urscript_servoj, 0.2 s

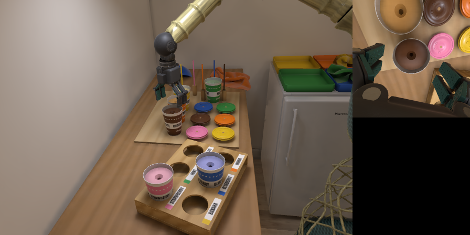R joints 123 17 39 88 -51 -58 -18, 828 -83 966, 0 0 -100, -88 47 0, 104. Torso joints 633. Camera 555 854 1438, 23 -84 -49, -97 -22 -8
servoj([2.1498, 0.3025, 0.6810, 1.5372, -0.8820, -1.0130, -0.3135])
rq_move(18)
set_torso([0.633])

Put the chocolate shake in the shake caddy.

servoj([2.1478, 0.3019, 0.6803, 1.5360, -0.8823, -1.0115, -0.3139])
